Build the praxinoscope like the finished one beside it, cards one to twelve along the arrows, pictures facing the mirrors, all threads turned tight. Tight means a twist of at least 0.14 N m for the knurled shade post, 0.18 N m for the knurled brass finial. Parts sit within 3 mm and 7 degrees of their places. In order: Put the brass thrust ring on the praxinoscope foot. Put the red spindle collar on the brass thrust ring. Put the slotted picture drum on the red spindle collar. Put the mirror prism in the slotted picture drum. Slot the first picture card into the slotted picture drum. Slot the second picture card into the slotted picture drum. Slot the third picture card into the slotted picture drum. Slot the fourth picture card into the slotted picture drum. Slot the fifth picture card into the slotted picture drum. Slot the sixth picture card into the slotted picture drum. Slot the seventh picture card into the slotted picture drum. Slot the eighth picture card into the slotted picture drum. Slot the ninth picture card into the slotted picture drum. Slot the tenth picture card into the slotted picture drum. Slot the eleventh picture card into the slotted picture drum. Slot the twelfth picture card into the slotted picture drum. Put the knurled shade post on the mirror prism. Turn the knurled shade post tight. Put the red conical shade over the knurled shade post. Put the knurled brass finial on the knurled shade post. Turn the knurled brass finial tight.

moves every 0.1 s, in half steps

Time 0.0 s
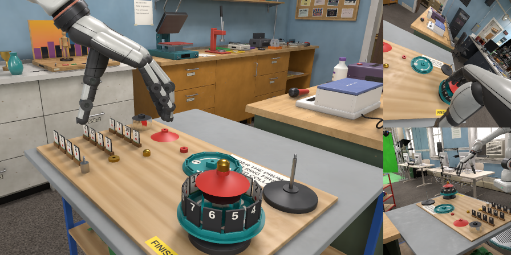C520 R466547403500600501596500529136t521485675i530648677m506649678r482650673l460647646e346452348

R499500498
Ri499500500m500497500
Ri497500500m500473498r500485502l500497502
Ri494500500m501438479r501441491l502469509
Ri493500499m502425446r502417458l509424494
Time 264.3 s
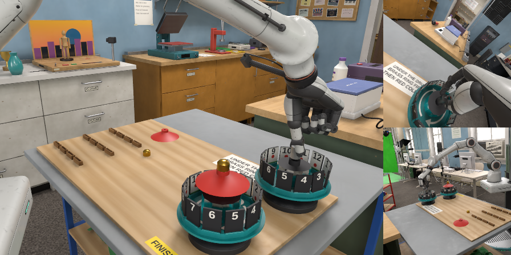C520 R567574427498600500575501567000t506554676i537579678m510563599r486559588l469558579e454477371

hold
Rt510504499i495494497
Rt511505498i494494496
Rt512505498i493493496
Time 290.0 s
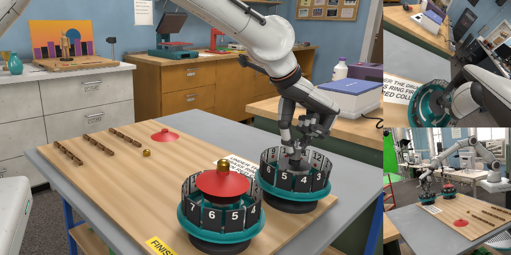C520 R567575427500600500593500536005t517547676i524585678m509563590r486559581l469559572e449473373

R499496498497524499500
R499496498500522500500t510524492i502478492r500502499
R499496498500522500500t510517495i500486495m500501499r499502498
R498496496497524499500t512519494i501484494r499501499
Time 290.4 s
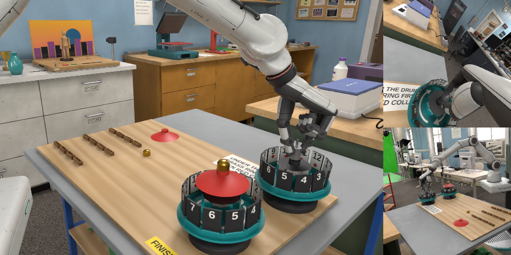C520 R567575427499600500598501519006t516547676i523585677m509565588r485562579l469559572e448473375

R497496499497524499500t513522493i502481493
R497496499500524500500t512525492i503478492m500499501
R499496498500522500500t512528490i503475490
R499496498498516501500t513529490
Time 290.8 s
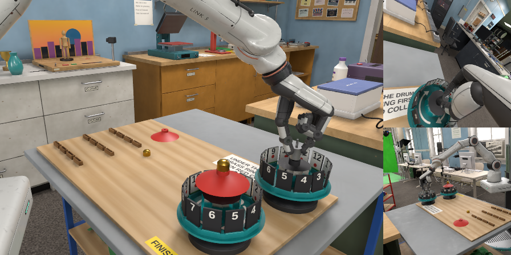C520 R567575427499600500600501503006t517547676i522585677m510564589r485561579l469559572e448474378

R497496499498510501500
R497496499499508498500i504476491
R497496499499508498500
R499498498500498500500
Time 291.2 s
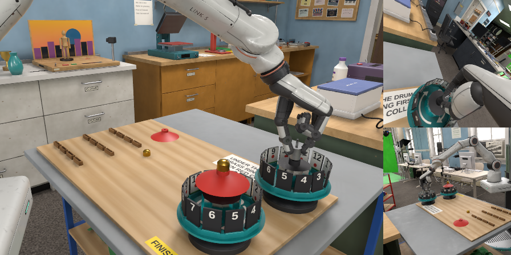C520 R567575427500600500600500499006t517547676i522585677m510564589r485561579l469559572e448474379

hold
Rt514529490
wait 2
Rt511522493i503482494
Rt504508498i501494498
Rt500499500i500501500
R497496499500502500500t500499500
Rt500499500i499502500
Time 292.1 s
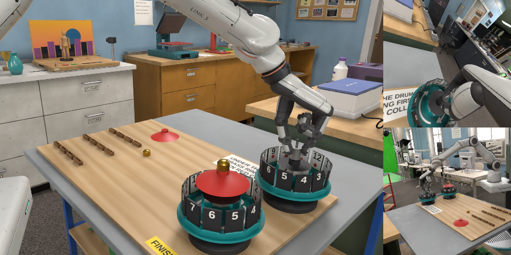C520 R567575427499600500600501500009t517545676i522587678m510564589r485561579l469559572e448474378

R499498498t501498500i500502500
Rt501494500i499505500m500499502r500499502l500499502
Rt503490500i499509500m500501505
Rt503493500i499507500m500499506r500497508l501497507
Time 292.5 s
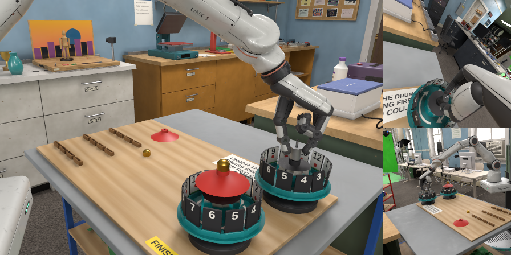C520 R567575427499600500600501500018t519539676i522593678m510563591r485560581l468559573e448474378

Rm499499511r500498505l501498504
Rr501496506l501498508
Rm499502505r501497505l501499506
R498492496m500500503l501499506
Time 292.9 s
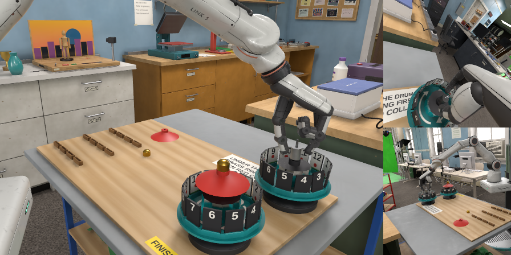C520 R567575427499600500600501500023t521536676i521597678m509562602r486556589l469555582e448474378

R499468498m500500503r500500503
R495446503
R473456527m500500502r500501502
R450486555500498500500
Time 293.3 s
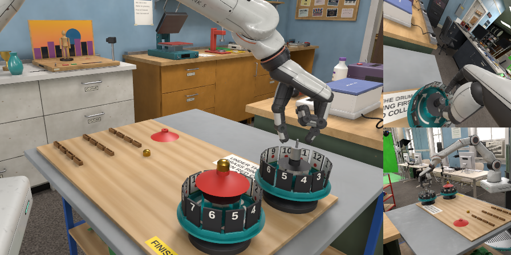C520 R565567429500600500600500500023t521536676i521597678m509562604r486556592l469555585e445472378

R436508573r499501502
R432516578500498500500
R432520578500498500500
R433520575
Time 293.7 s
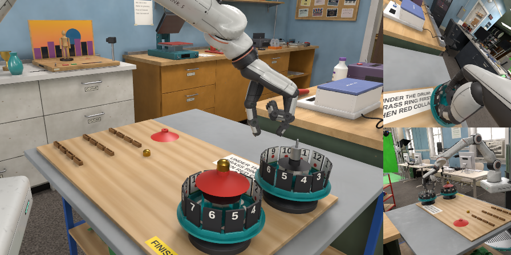C520 R551570446500600500600500502023t521536676i521597678m509562605r486557594l469555585e439470384

R432520578501496502500
R433520575
R431520576
R434520577502498499500
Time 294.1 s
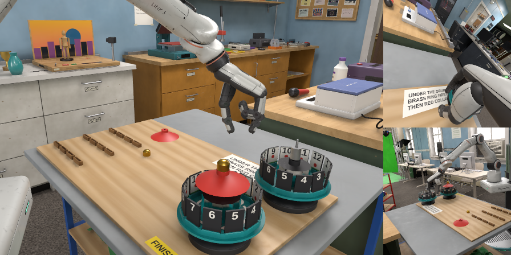C520 R536575463500600500600500503023t521536676i521597678m509562605r486557594l469555585e435471391

R436518576
R433520575500496500500
R433520575
R431520576
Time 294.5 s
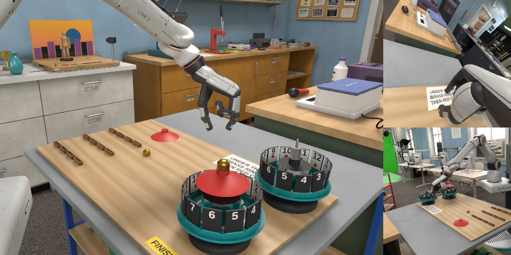C520 R522580481501600500600499505023t521536676i521597678m509562605r486557594l469555585e431474399

R434518577503498501500
R436518576502496499500
R435520574
R432520578
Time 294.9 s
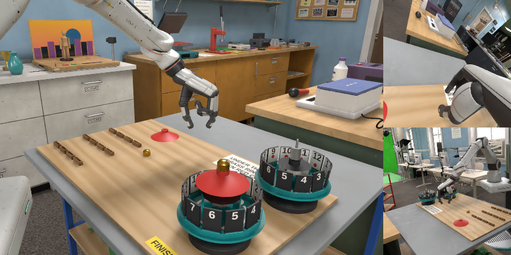C520 R507585498501600500600499506023t521536676i521597678m509562605r486557594l469555585e427480408

R434518577501496502500
R433520575
R431520576502498499500
R434518577502498499500
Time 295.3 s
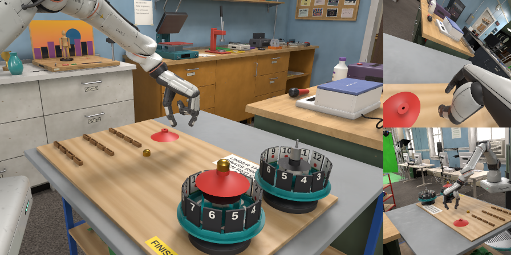C520 R493590516501600500600499508023t521536676i521597678m509562605r486557594l469555585e422488419

R434518577
R439520570502496499500
R449518558
R463514542
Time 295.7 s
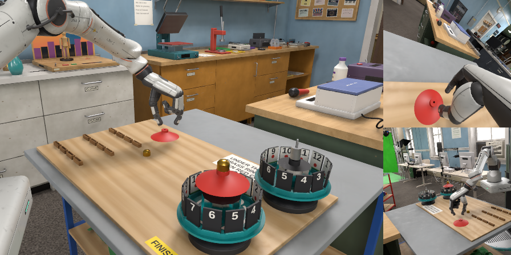C520 R479594532502600500599498510023t521536676i521597678m509562605r486557594l469555585e417500428

R480514522
R494516505
R501510497
R500506496
